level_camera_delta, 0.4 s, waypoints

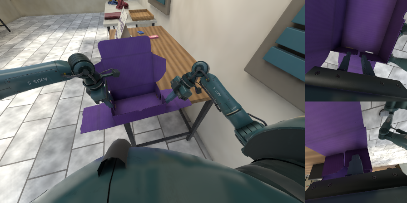R 73 423 377, -59 80 -11, 24 4 -97, 0. L -199 394 344, 11 98 15, 28 11 -95, 33. Base. Head -14 49. Camera 1253, 0 75 66, 100 0 0

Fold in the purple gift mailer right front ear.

R443501463494496492500 L500506498499500500501 B500500500
